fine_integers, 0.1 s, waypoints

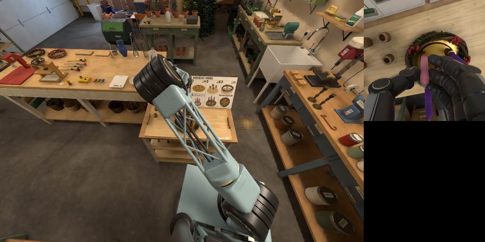R 674 364 180, 0 0 -100, -12 -99 0, 12, tips 0 -19 175, 30 15 177, 0 17 178, -30 14 177. Camera 9 220 965, 55 13 -83, 23 -97 0
67402,36435,17985,-31356,1859,3,1196,0,-1863,17537,3034,1482,17733,0,1662,17829,-3034,1417,17720

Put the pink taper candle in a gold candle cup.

67413,36428,17960,-31330,1756,74,0,0,-1666,17457,3034,1466,17723,0,1396,17712,-3034,1431,17716
